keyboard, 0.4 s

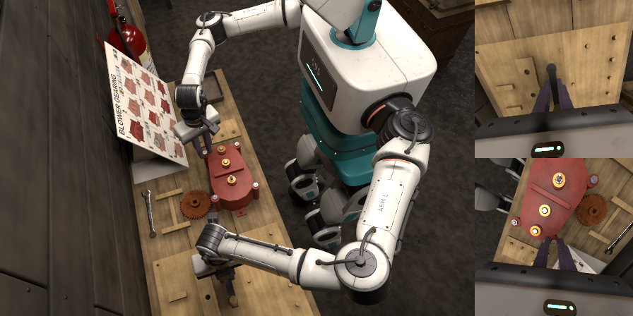R -170 906 593, 0 100 0, -81 0 -59, 21. L -98 958 216, 1 100 -5, 95 0 30, 17. Base. Camera 1824, -6 85 53, 100 7 0

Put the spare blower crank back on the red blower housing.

R> q51 L> d35 r66 w1 e1 x17
